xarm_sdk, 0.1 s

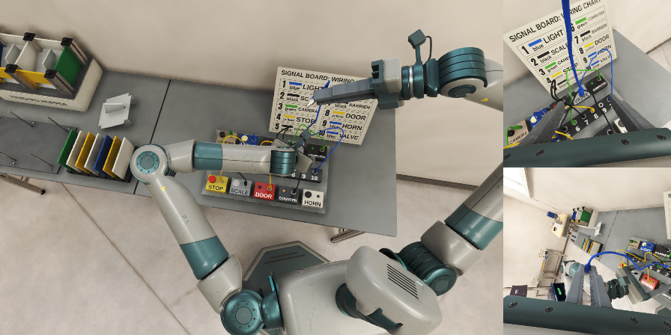R 491 -23 610, 31 81 -50, 0 -53 -85, 12. L 511 -33 255, 40 -41 -82, -71 -70 0, 100. Base. Camera 152 202 1157, 34 -6 -94, -19 -98 0
right.set_servo_cartesian([490.7, -23.3, 610.4, -120.6, -9.2, -15.3])
right.set_gripper_position(82)
left.set_servo_cartesian([511.4, -32.7, 255.2, -179.8, -35.0, -45.7])
left.set_gripper_position(662)
base.move(0.0, 0.0, 0.0)

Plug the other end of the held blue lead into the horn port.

right.set_servo_cartesian([490.7, -23.2, 610.5, -120.6, -9.2, -15.3])
right.set_gripper_position(0)
left.set_servo_cartesian([511.1, -32.6, 254.9, -179.8, -35.0, -45.8])
base.move(0.1, 0.0, 0.0)
